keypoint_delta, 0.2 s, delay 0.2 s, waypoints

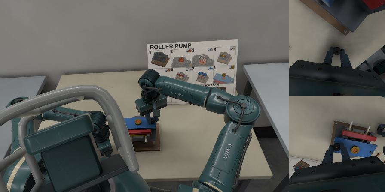R -18 689 561, 0 100 0, -91 0 -42, 23. L -215 797 483, -1 100 1, 38 1 -93, 23. Base. Camera 814, -5 70 71, 100 7 0

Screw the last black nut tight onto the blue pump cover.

R500502500492500464506500536 L500499500492500521509501479 B500500500
